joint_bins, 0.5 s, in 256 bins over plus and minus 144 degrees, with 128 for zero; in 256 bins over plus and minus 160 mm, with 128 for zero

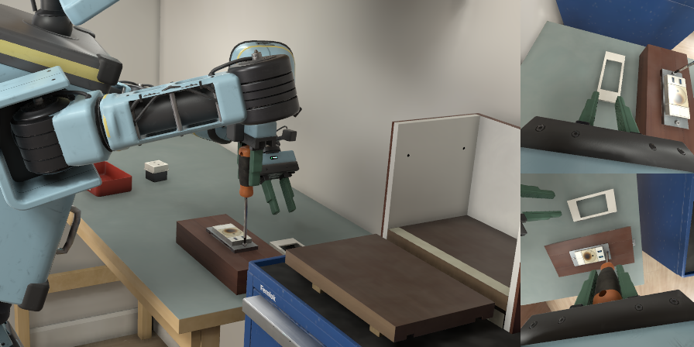R joints 125 22 -100 103 -76 82 68, 433 -51 205, 0 0 -100, 20 -98 0, 33. L joints 80 34 -67 86 -90 62 -38, 559 79 86, 12 -63 -77, -98 -18 0, 30. Torso joints 469. Base. Camera -88 -1563 728, 32 90 -31, 95 -32 5

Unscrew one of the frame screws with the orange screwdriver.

124 128 132 128 125 132 72 0 128 128 128 128 128 128 128 69 129 128 128 128
